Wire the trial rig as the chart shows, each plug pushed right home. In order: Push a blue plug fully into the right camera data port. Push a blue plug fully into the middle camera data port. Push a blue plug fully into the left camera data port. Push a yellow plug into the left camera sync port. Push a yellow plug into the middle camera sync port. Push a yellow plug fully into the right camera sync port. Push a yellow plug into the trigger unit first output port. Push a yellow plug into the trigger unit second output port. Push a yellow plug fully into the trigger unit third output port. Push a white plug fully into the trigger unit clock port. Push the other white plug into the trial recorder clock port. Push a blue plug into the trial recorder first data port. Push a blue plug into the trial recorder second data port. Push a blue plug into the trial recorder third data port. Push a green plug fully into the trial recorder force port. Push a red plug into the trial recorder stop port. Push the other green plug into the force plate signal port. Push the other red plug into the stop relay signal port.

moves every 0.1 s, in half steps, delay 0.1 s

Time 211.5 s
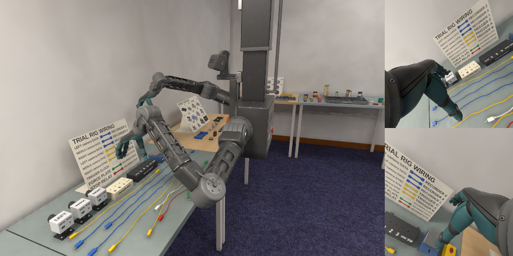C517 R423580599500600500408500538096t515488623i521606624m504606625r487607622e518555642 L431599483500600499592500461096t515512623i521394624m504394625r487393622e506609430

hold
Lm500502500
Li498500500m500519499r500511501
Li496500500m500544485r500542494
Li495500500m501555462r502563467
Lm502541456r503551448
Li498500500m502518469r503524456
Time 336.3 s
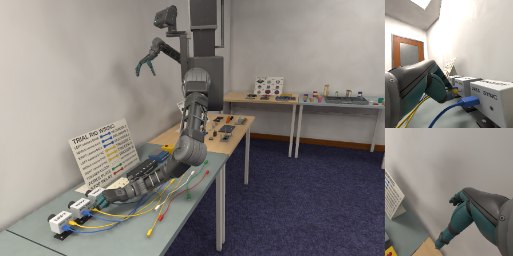C517 R413528669500600500400500502096t515488623i521606624m504606625r487607622e497524723 L387650469420557478530568567002t514469625i516448626m507455563r490458556e491584458

hold
hold
L500500500
L505500495500500500500
L505500495
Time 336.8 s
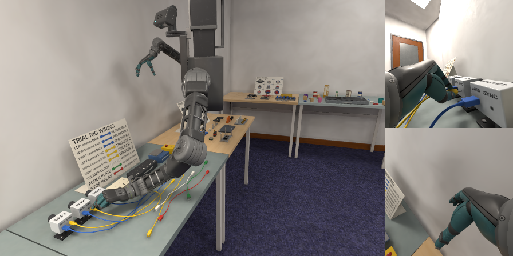C517 R413528669500600500400500502096t515488623i521606624m504606625r487607622e497524723 L387650469420557479530568567002t516469625i516448626m507455563r490457556e491584458

hold
hold
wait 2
L504502499502498502500
L507504497503496507500
L504504499504492509500
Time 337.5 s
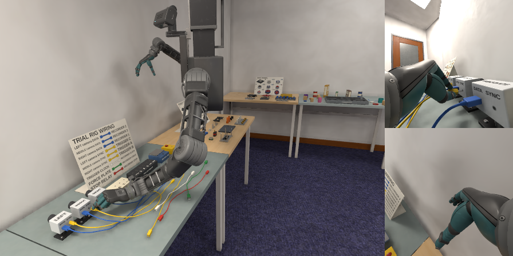C517 R413528669500600500400500502096t515488623i521606624m504606625r487607622e497524723 L388650469420556478530568567002t516469625i516448626m507455563r490457556e492583458

L500504500504492511500
L493502503
L491502504502498502500
L487500505
L488500508
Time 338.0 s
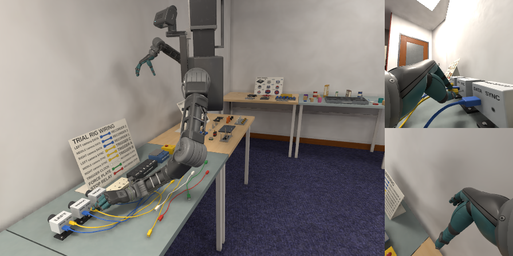C517 R413528669500600500400500502096t515488623i521606624m504606625r487607622e497524723 L387650469418552476522568570002t516469625i516448626m507455563r490457556e491586461

hold
L493498503
hold
L496500501
hold
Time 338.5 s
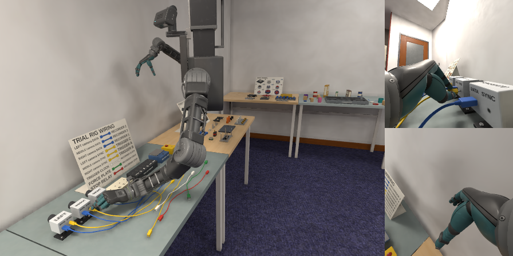C517 R413528669500600500400500502096t515488623i521606624m504606625r487607622e497524723 L386650469418552476522568570002t516469625i516448626m507455563r490457556e491587462

hold
L495500503t503469487i506530484m500500501r500500501
L495500505500498498500t505459479i509540474
L492500506t506458478i510541472
L490500508
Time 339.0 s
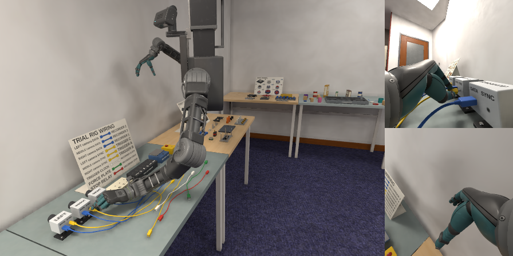C517 R413528669500600500400500502096t515488623i521606624m504606625r487607622e497524723 L386651469419553475522567570001t516468624i516448626m507455563r490457556e491587462

L488502508m500500499r500500499
L486502509i510542471
L488502509
L485500511t505459478
L485500511500502500500
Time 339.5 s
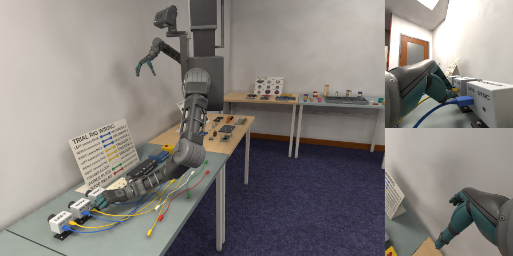C517 R414528669500600500400500502096t515488623i521606624m504606625r487607622e497524723 L385651470419553474522568570000t516466624i516446626m507455563r490457556e490588463

L483500511
hold
L484500509
L486500507
hold
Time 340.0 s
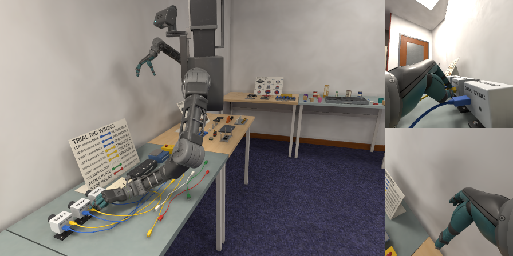C517 R413528669500600500400500502096t515488623i521606624m504606625r487607622e497524723 L384651471419553475522568570000t514463623i516444627m507455563r490457556e489589464

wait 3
L488500508
hold
L488500508
L488500508
hold
L488500508
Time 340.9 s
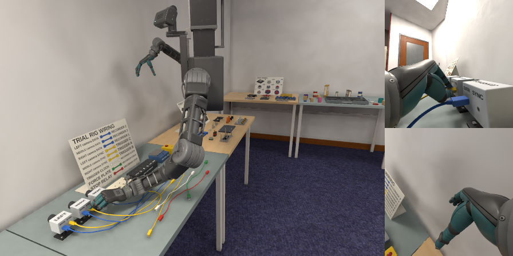C517 R414528669500600500400500502096t515488623i521606624m504606625r487607622e497524723 L383651471419553475522568570000t514463623i516443627m507455563r490457556e489589464

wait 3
L495500503t506467483i509543475m500500501r500500501
L500500500500500500500t504483493i505524489m500501505r500502504
L500500500t501503500i500498498m500501510r500503507
L502498502t501510501i499488499m500500507r500501506
L507484504t500510501i499488498m500500503r500501506
L515466506t501510501i499490499m500500502r500500504
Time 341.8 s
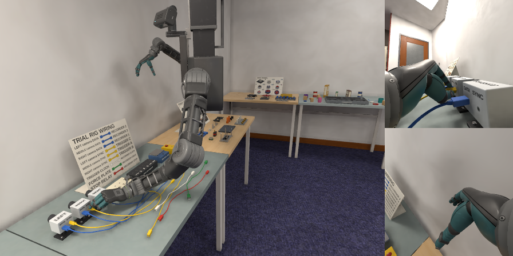C517 R413528669500600500400500502096t515488623i521606624m504606625r487607622e497524723 L384651472419553475522568570003t514466623i516440625m507456571r490459562e489589464

L527446508i500497500e517466463
L535432510502496500500t500501501i500501501
L539436507507484504500t500498501m499500502
L538452503513472505500t500498500
L534468502517466506500m500500501
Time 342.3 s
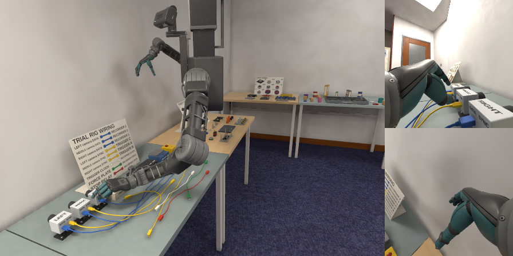C517 R413528669500600500400500502096t515488623i521606624m504606625r487607622e497524723 L391638473420553472519566573016t515475625i515432626m506457573r490459566e494582457

L529474498517466508500
L527478498517464508500
L527480498517464508500e519534533
L527484498519464506500e531544546
L530486495517464506500e539550556
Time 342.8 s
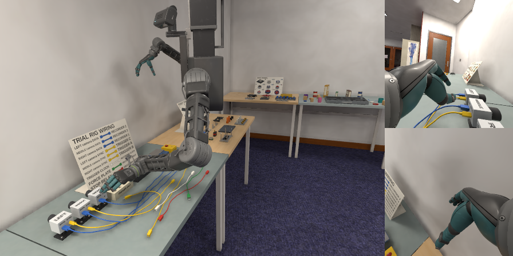C517 R413528669500600500400500502096t515488623i521606624m504606625r487607622e497524723 L399630472427554457491555583014t515474624i515433626m507457574r490459566e497587461

L532486493517464506500e539550562
L536486494517466506500e540548569
L545490494517466506500e543544573
L551494491517464508500e543540580
L556498488517464508500e544534584
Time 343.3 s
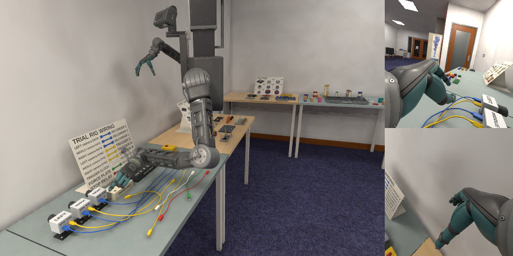C517 R413528669500600500400500502096t515488623i521606624m504606625r487607622e497524723 L408627470440558446463540584014t515474624i515433626m507457574r490459566e507599477

L560498487517464506500e544530588
L563500486515464506500e541526591
L563500486515464506500e531518579
L562500488517464506500e522508554
L560498487517464508500
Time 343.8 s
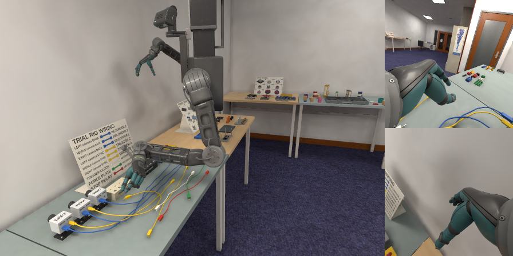C517 R413528669500600500400500502096t515488623i521606624m504606625r487607622e497524723 L423627466455564438436525573014t515474624i515433626m507457574r490459566e518606498

L561500485517464508500
L563508486517466506500
L569526485517466506500
L574550482515466506500e529496533
L572570480513470505500e530494529
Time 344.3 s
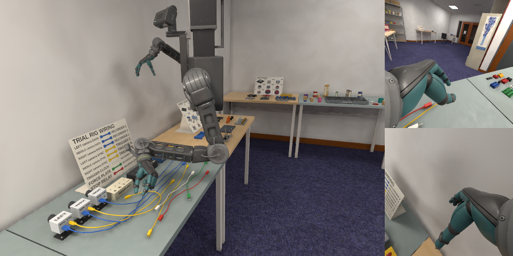C517 R413528669500600500400500502096t515488623i521606624m504606625r487607622e497524723 L440629462470572437416510553014t515474624i515433626m507457574r490459566e523606508

L562582479512476503500e523496526
L535580481508484502500e506500518
L510572484504490501500e488504508
L493554486
L490536490
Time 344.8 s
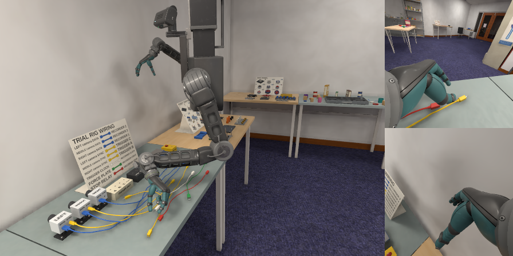C517 R413528669500600500400500502096t515488623i521606624m504606625r487607622e497524723 L452648458479576439407504537014t515474624i515433626m507457574r490459566e526606513

L493518494502500500500
hold
hold
hold
L496506491
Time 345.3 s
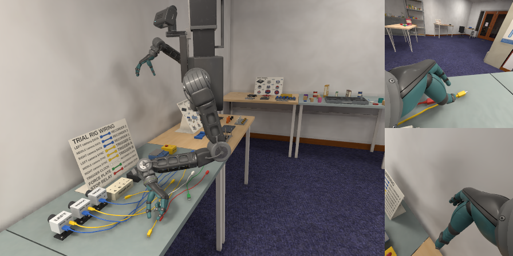C517 R413528669500600500400500502096t515488623i521606624m504606625r487607622e497524723 L451653456479577439407503536014t515474624i515433626m507457574r490459566e524606513

L490512479
L485516468
L484520463
L487528468
L491532475
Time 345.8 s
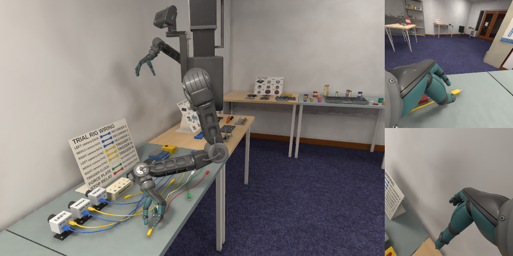C517 R413528669500600500400500502096t515488623i521606624m504606625r487607622e497524723 L448657450480577439407504536014t515474624i515433626m507457574r490459566e520607511

L495530487
L497522493
L498512498e499500494
L500506500e502500492
hold
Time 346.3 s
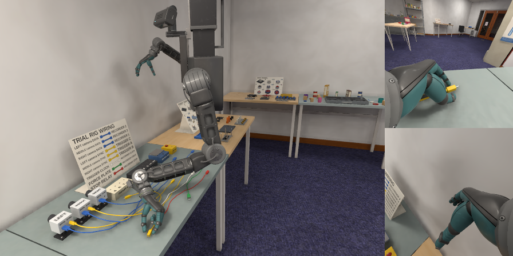C517 R413528669500600500400500502096t515488623i521606624m504606625r487607622e497524723 L447662447479577439407503536013t516473624i515433626m507457574r490459566e517608509

L502502500
Lt498501501
Lt497501501
hold
L502504498t497501500
L502508498
Lt496502500
L502508500
L502508498
hold
Lt495503500
Lt496497500i500506500
Lt498497500
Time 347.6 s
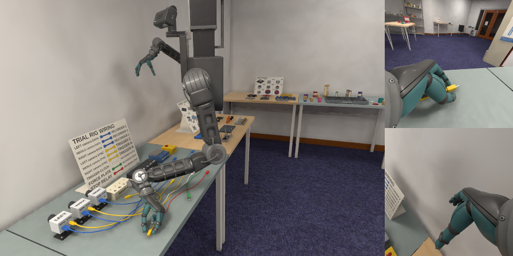C517 R413528669500600500400500502096t515488623i521606624m504606625r487607622e497524723 L447662447478576439407503536012t517472624i515433626m507457574r490459566e518608509

Li500506500
Lt498496500i501507500
Lt498496500i501507500
Lt498495500i501508500
Lt498494500i501508499
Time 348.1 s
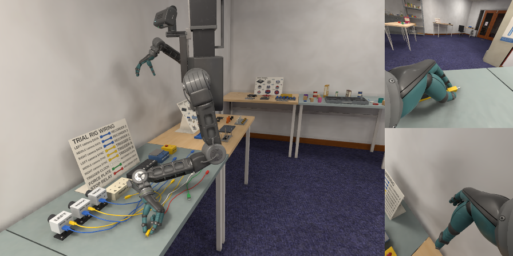C517 R413528669500600500400500502096t515488623i521606624m504606625r487607622e497524723 L446662447479576439407503536005t518469625i516442626m507457574r490459566e517608509

Li501507499
Lt498495499i501507498
Lt498489496i502514495m500500498r500500498
Lt498482493i503521491m500500497r500500497
Lt499479492i504521491m500500497
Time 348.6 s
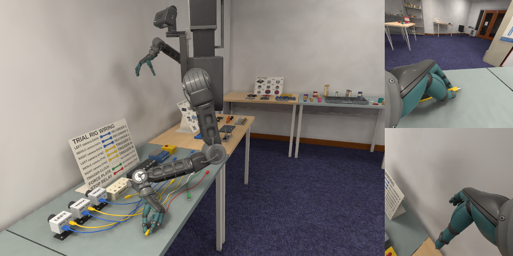C517 R413528669500600500400500502096t515488623i521606624m504606625r487607622e497524723 L446662447479576439407503536002t518468625i517446626m507456573r490459565e517608509

Lt498480493m500500497r500500497
Lm500500497r500500497
Li504519492m500500497
Lm500500497r500500497
hold
Lm500500497r500499497
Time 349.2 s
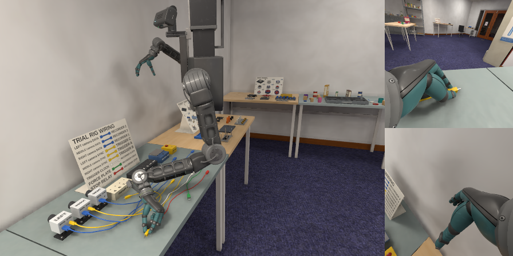C517 R413528669500600500400500502096t515488623i521606624m504606625r487607622e497524723 L446662447479576439407503536001t518468625i516447626m507456567r490459559e517608509

L506498501
L508480500m500500497r500499498
L506458499498504500500
L500440502495512497500t501486496i503514495m500499498r500499499
L494442509491520496500t501491498i502510497
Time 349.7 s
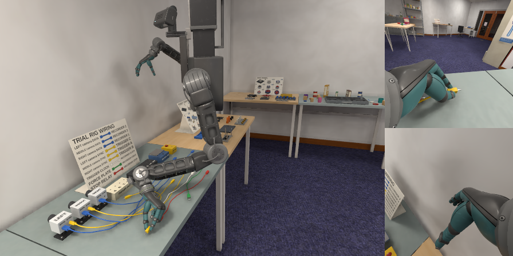C517 R413528669500600500400500502096t515488623i521606624m504606625r487607622e497524723 L447657447478576439408504538001t516467624i516446626m507456564r490458556e519608509

L488456518487528493500t501490497m500499499e534486479
L481468522483534492500i501512496r500499500e532484475
L476476523481536492500i501511496e529484474
L476480525483536494500e526486475
L476484525483536494500
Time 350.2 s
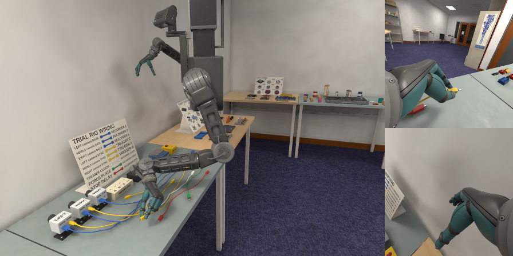C517 R413528669500600500400500502096t515488623i521606624m504606625r487607622e497523723 L443647452466570437421515560002t516468625i516446626m507455562r490457556e527604504

L474486525483536492500
L471490526483536492500
L469496530483536492500
L468500532483536492500
L466500533483536492500e501490467
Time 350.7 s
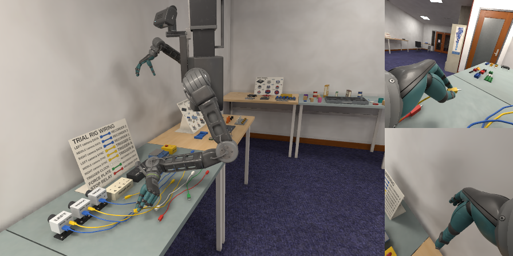C517 R413528669500600500400500502096t515488623i521606624m504606625r487607622e497524723 L435644459451564440444530577002t516468624i516446626m507455562r490457556e532601498

L466500533483536492500t502490497e498490465
L466502531483536492500
L466502531485536493500
L466500531485536494500
L466500531483536494500
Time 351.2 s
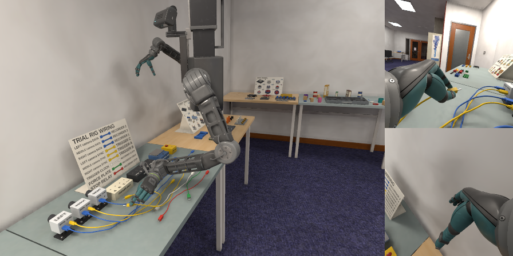C517 R413528669500600500400500502096t515488623i521606624m504606625r487607622e497524723 L426644468438559449473545585002t517468624i516446626m507455562r490457556e531599490

L466502531483536492500
L464502531483536492500
L464502531485536493500
L467504529483536492500
L467508527483536492500e480484461
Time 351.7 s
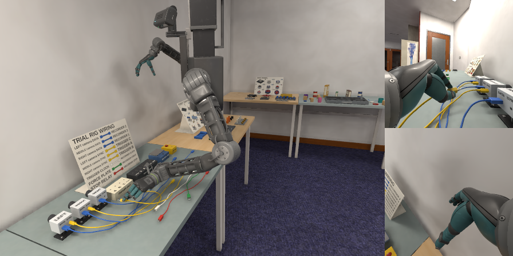C517 R413528669500600500400500502096t515488623i521606624m504606625r487607622e497524723 L417644477428557462503558581002t517468624i516446626m507455562r490457556e529596482

L469510526483536492500
L467510527485536493500
L465514529485534493500t502490497i502510497
L456514529487530493500
L446516529491522496500t501490497
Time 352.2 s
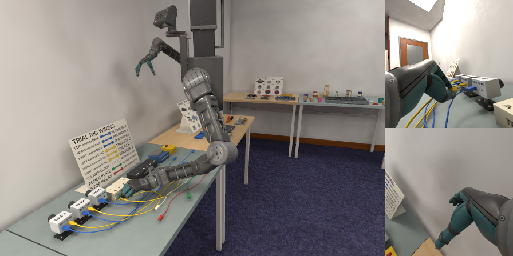C517 R413528669500600500400500502096t515488623i521606624m504606625r487607622e497524723 L409647484422558476530568567002t518467624i516445626m507455562r490457556e524593474

L449516527495512497500
L458512521498506500500
L475508513
hold
L498500500
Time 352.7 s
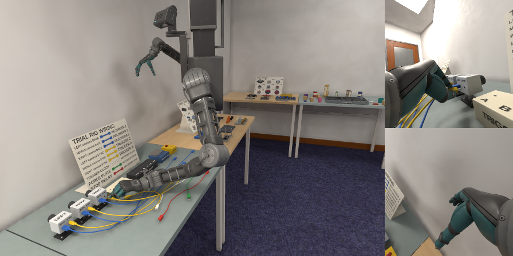C517 R413528669500600500400500502096t515488623i521606624m504606625r487607622e497523723 L399650490421558481536570562002t519467624i517445627m507455562r490457556e516597476

hold
hold
hold
L500500500
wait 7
L496500501
L491500502502502500500
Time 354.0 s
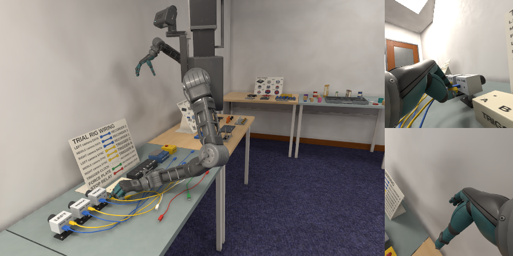C517 R413528669500600500400500502096t515488623i521606624m504606625r487607622e497524723 L399650490421558481536570562002t519467624i517445627m507455562r490457556e515597476

L487500505
L484500507
L484500509
L486500507
L491500504
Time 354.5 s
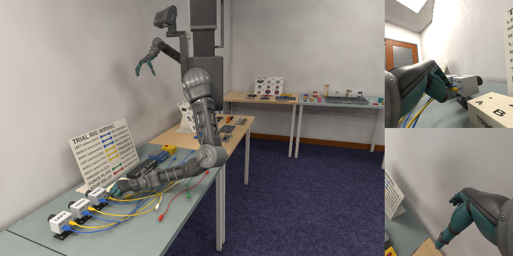C517 R413528669500600500400500502096t515488623i521606624m504606625r487607622e497524723 L395650491420558482536570562002t518467624i517445627m507455562r490457556e513598477

Lt500489497i502513495
L493498503t500487496i502515494
Lt501485496i503516494
Lt501483495i503518493
L495498503500500502500t502481494i503520492
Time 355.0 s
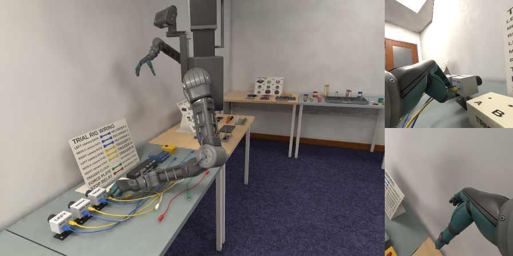C517 R413528669500600500400500502096t515488623i521606624m504606625r487607622e497524723 L395650491421558482536569562002t517467624i518445626m507455562r490457556e513598478

Lt502481493i502522491
Li502521491
hold
hold
L495500503
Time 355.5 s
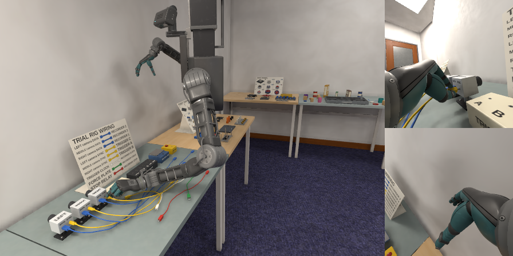C517 R413528669500600500400500502096t515488623i521606624m504606625r487607622e497524723 L395650491420557481536570562001t518467624i518445626m507455562r490457556e513598478

hold
hold
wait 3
L499504504503494503500t503477491i502525488m500500501
L498506508505490507500t505465483i506537478
L498506510503492507500t505460478i507541473
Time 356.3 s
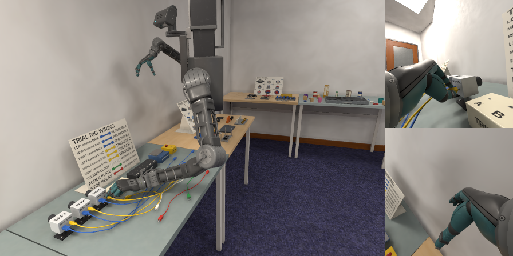C517 R413528669500600500400500502096t515488623i521606624m504606625r487607622e497524723 L394650491420557481534570563001t518467624i518446626m507455563r490457556e512599479

L494502507502496502500t505459477i509542473
L492500506
L490500508m500500499
L488500509t504462479i510544471
L486500509
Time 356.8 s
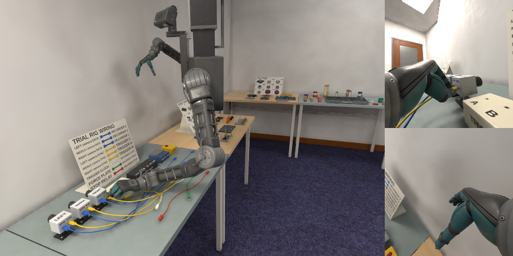C517 R413528669500600500400500502096t515488623i521606624m504606625r487607622e497524723 L394651492420555478530570565000t519463623i516444627m507455563r490457556e512601482

L486500509t504464481i511546470
L484498509
L484498509
L482498508t504466482
hold
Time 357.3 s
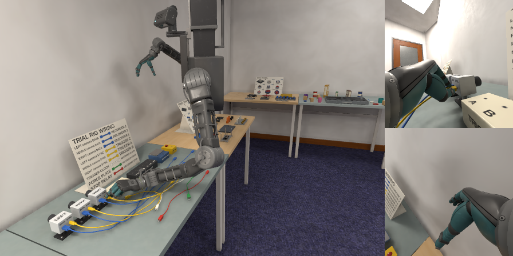C517 R414528669500600500400500502096t515488623i521606624m504606625r487607622e497524723 L394651493420555478530570565000t519461623i516442627m507455563r490457556e511601483

hold
Li511548469
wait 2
L493500505t502482493i505527489
L498500502500500500500t500501500i500501500
L500500500t500502500i500498500
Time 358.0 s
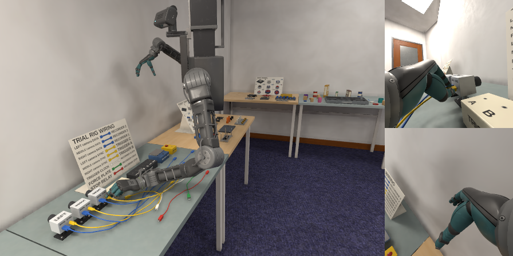C517 R414528669500600500400500502096t515488623i521606624m504606625r487607622e497524723 L394651493420555478530570565000t518462623i516442627m507455563r490457556e511601483

L500502500t500503500i500496500
L503502497t499506500i499490499m500500502r500501502
L509502496t498507501m500501507r500502506
L514502493t497505501i499494497m500501508r500503507
L517502489t498500501i500502498m500500504r500502506
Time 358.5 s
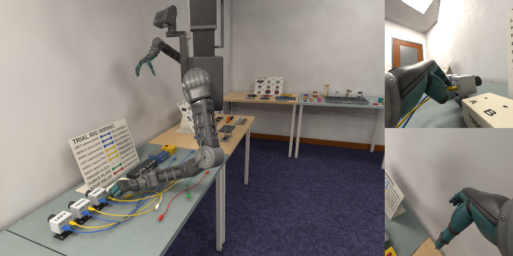C517 R413528669500600500400500502096t515488623i521606624m504606625r487607622e497524723 L394651492420556478530570565009t517469623i515434627m507456565r490458558e512601482

L514502491i501505499m500500502r500501504
L510502494m500500502r500500503
L505500497
Lm499500502
Li500501500m499500502
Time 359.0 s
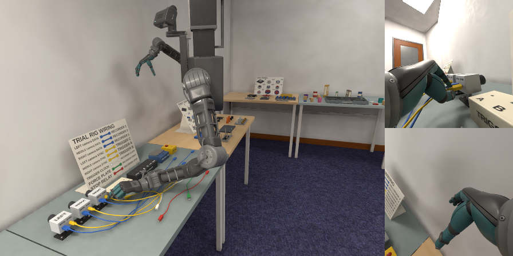C517 R413528669500600500400500502096t515488623i521606624m504606625r487607622e497524723 L397652491420556478530570565007t515469624i516437625m507456571r490460566e514600481

hold
Lm500500502
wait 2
Lt500495500i500504500
L500500502
Lt499495500i500504500
Lt499495500i500505500
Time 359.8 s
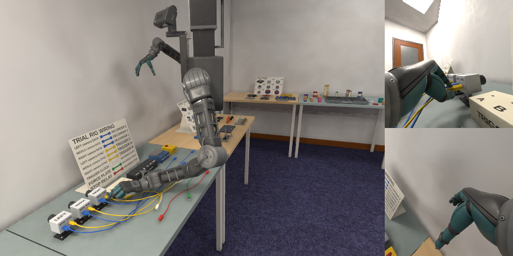C517 R413528669500600500400500502096t515488623i521606624m504606625r487607622e497524723 L398652491420556478530570565002t515465625i516440625m506456574r490460566e514600481

Lt500495500
Lt500495500
L496500501t501497499i501504499
L493500505t501489496i502512496m500500498r500500498
L488502508t502483494i503518494m500500497r500500497
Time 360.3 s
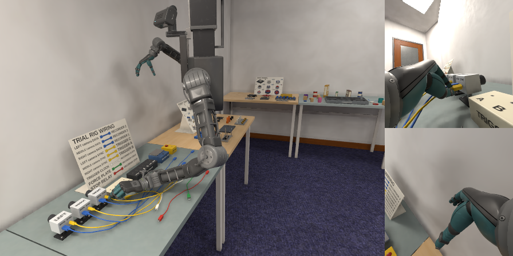C517 R413528669500600500400500502096t515488623i521606624m504606625r487607622e497524723 L398652491420556477530570565000t515461625i516443626m506456574r490460566e514600481

L486502509t503480492i504521492m500500497
L483502512502500500500m500500497r500500497
L480500516i504521491m500500497r500500497
L478500517m500500497
L478500517t503482493m500500497r500500497
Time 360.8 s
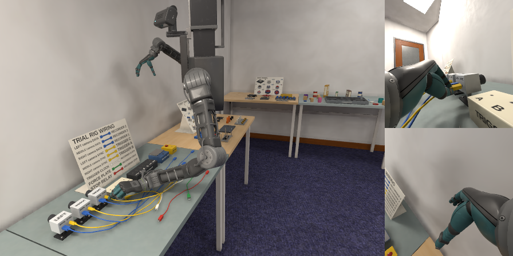C517 R414528669500600500400500502096t515488623i521606624m504606625r487607622e497523723 L397652491420556476529569566000t514459624i516443626m506456570r490460561e513601482

L482502514
L483500512m500500497r500499497
L488498508
L495498503m500500497r500499498
L498498500
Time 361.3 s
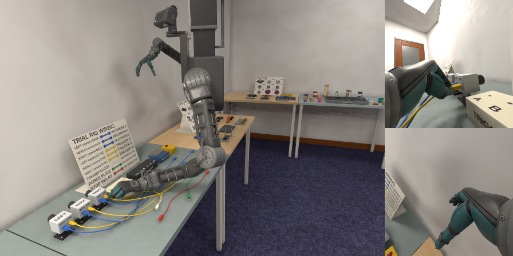C517 R414528669500600500400500502096t515488623i521606624m504606625r487607622e497524723 L396652491420556476529569566000t514458624i516443626m506456566r490459557e512601483

L500498498
L500498498m500499498r500499499
L500498498
hold
hold
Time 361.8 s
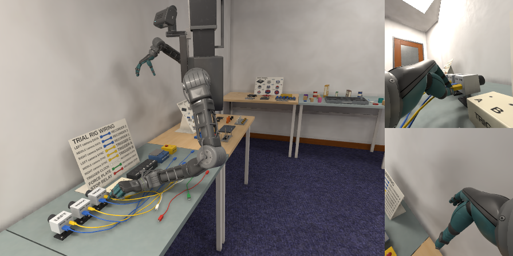C517 R413528669500600500400500502096t515488623i521606624m504606625r487607622e497524723 L397652491420556478530569566000t515459624i516444626m506455562r490457556e513600481

hold
L500500500r500499500
Lt501489495i502514494m500500502r500500502
Lt500503499i500501498m500501507r500502506
L502496500t500512500i499492499m500501507r500501507
L509480504t500512501i499490500m500501508r500501505
L519460506t500511501i499490501r500501505e521486480
L527440508t500504500i500495500m500501504e531478472
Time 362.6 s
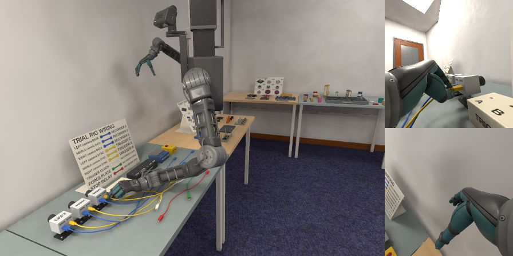C517 R413528669500600500400500502096t515488623i521606624m504606625r487607622e497524723 L397650491420556478530569566006t515468624i515438625m506456570r490458562e514600481

L531426509i500499500m500500502
L525418508
L515422506
L503434503
L500452502
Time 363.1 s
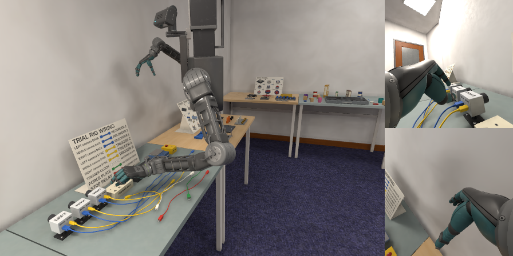C517 R413528669500600500400500502096t515488623i521606624m504606625r487607622e497524723 L403632493420556478530569566012t515472624i515434625m506456574r490460566e522594474

L500474502
hold
hold
hold
B498501500
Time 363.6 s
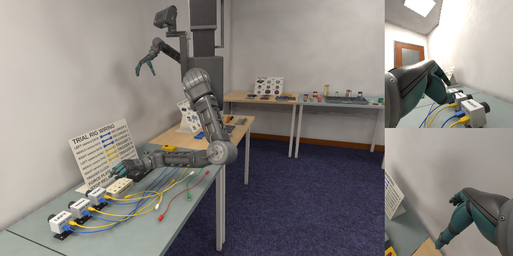C517 R413528669500600500400500502096t515488623i521606624m504606625r487607622e497524723 L403626493420556477530569566012t515472624i515434625m506456574r490460566e523593473

B491504500
B481508500
B470512500
B460516500
B451520499
